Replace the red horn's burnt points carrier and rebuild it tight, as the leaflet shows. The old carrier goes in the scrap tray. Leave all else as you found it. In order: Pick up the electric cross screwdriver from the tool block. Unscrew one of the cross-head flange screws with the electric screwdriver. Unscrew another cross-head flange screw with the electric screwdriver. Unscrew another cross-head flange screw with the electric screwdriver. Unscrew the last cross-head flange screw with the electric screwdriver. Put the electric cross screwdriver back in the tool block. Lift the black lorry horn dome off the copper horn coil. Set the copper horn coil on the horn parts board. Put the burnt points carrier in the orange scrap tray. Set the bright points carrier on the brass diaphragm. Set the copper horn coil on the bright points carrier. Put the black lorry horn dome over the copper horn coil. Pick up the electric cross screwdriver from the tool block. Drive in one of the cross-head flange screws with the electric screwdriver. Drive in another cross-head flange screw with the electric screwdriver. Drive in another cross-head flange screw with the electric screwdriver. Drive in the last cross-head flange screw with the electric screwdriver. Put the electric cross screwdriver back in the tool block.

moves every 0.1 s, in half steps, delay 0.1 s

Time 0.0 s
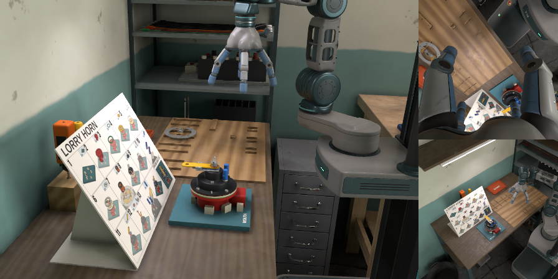C521 R526579571500600500497500400160t500407658i593500658m500593658r407500658e591523600

hold
B500500497
B500500488
B500500476
B500500464
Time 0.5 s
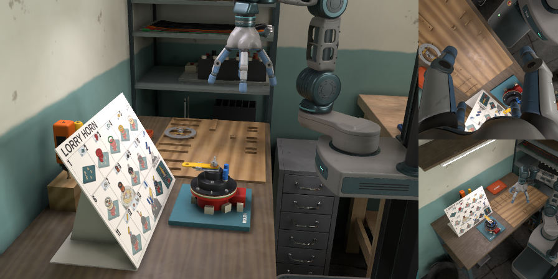C521 R526579573500600500495500400160t500407658i593500658m500593658r407500658e591523601

R500500503 B500500454
B500500444
B500500437
B500500431
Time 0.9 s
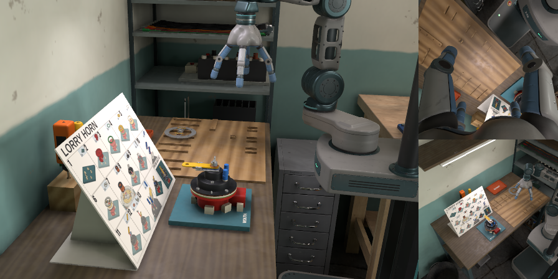C521 R528579589500600500480500402160t500407658i593500658m500593658r407500658e596523606

B500500426
B500500423
R501500501 B500500422
B500500423
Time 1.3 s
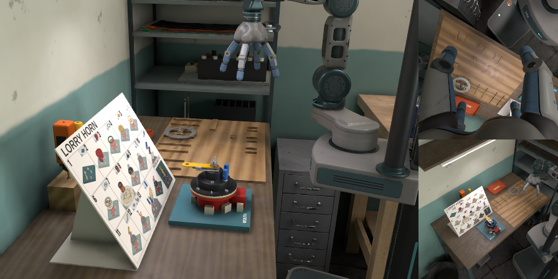C521 R537579615500600500456500410160t500407658i593500658m500593658r407500658e608523615

B500500425
B500500429
B500500435
B500500444
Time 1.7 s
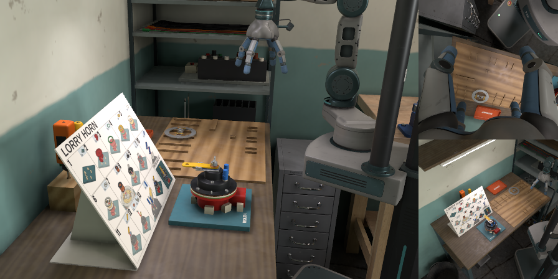C521 R548579632500600500439500420160t500407658i593500658m500593658r407500658e616523618

B500500453
R499500499 B500500463
B500500474
B500500486
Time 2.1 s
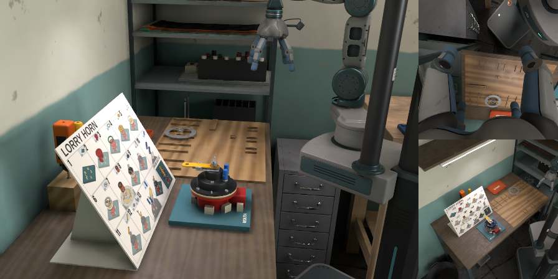C521 R558579643500600500429500430160t500407658i593500658m500593658r407500658e625523620

R497498497 B497500496
B488500501
B475500502
B461500501
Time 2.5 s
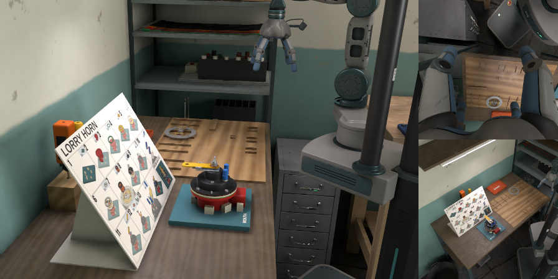C521 R560580641500600500428500430160t500407658i593500658m500593658r407500658e626523619

B450500500
B444500500
B441500501
B440500501
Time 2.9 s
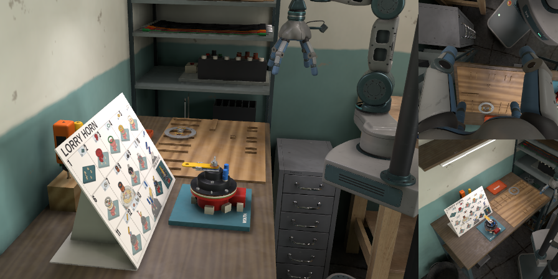C521 R578579623500600500428500430160t500407658i593500658m500593658r407500658e645523599

B444500501
B452500500
B463500500
B476500500
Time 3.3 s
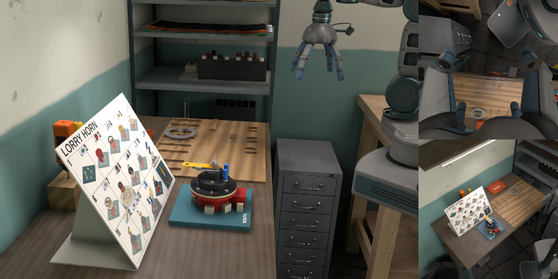C521 R593579607500600500428500430160t500407658i593500658m500593658r407500658e660523584

B490500501
B498500505
B501500514
B500500525
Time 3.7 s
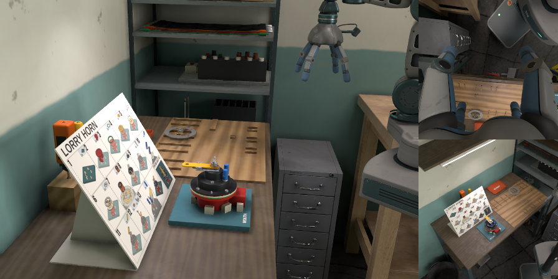C521 R593579605500600500430500429160t500407658i593500658m500593658r407500658e660523582

B500500536
B500500545
B501500553
R499500499 B500500560
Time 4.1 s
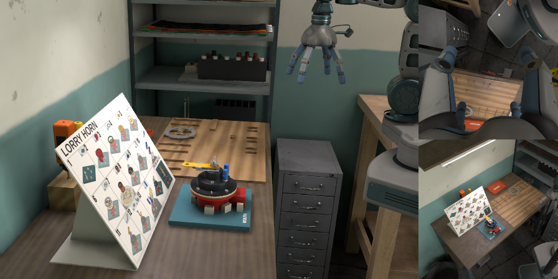C521 R584579594500600500439500420160t500407658i593500658m500593658r407500658e654523581

B500500567
B500500572
B500500576
B500500579
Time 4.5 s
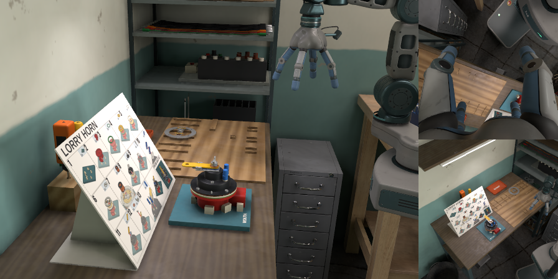C521 R574579577500600500455500411160t500407658i593500658m500593658r407500658e646523578

B500500580
B500500580
B500500578
B500500576
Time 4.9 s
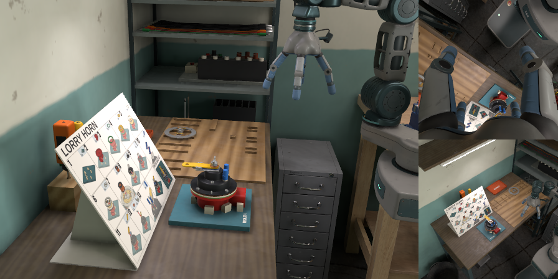C521 R565579550500600500481500402160t500407658i593500658m500593658r407500658e633523569

B500500572
B500500566
B500500559
B500500551
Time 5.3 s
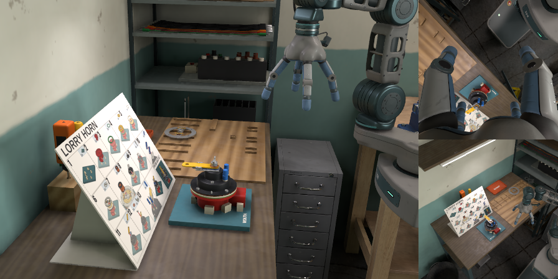C521 R563579528500600500501500400160t500407658i593500658m500593658r407500658e626523560

B500500543
B500500534
B500500524
B500500513
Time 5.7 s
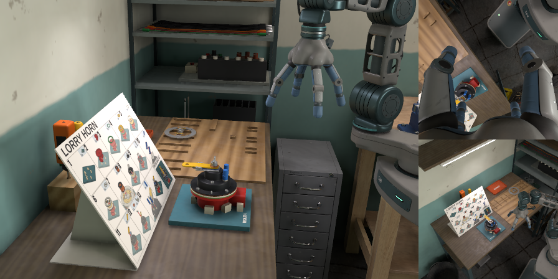C521 R564579517500600500512500401160t500407658i593500658m500593658r407500658e623523555

R500500503
hold
hold
hold
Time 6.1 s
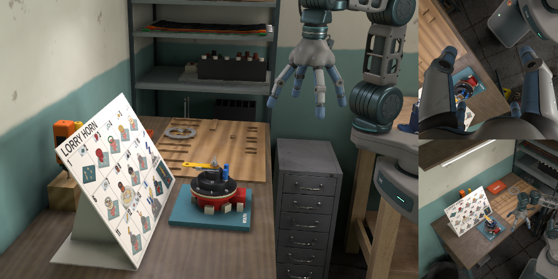C521 R564579516500600500513500401160t500407658i593500658m500593658r407500658e623523555

hold
B505500498
B515500493
B527500487
B538499480
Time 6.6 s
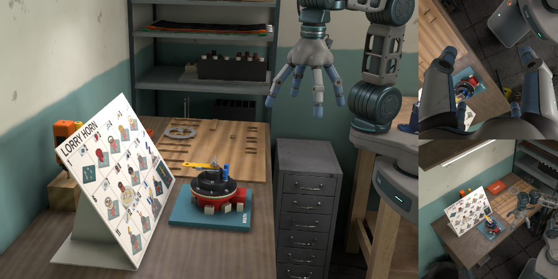C521 R560579517500600500511500401160t500407658i593500658m500593658r407500658e617523555

B548499475
B556499472
B561498471
R499502501 B564498468
